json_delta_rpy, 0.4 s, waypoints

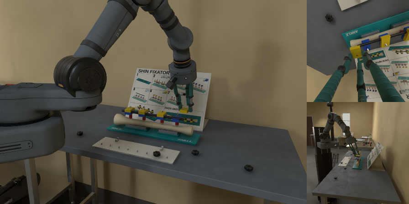R 656 112 1006, 32 25 -91, -89 41 -20, 35. Base. Camera 109 -679 1273, 43 87 -26, 90 -44 2

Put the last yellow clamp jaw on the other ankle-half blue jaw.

{"arm": {"position": {"x": -11.1, "y": 45.2, "z": -4.6}, "rotation": {"roll": 0.6, "pitch": -1.4, "yaw": 4.8}, "grip": 0.20}}
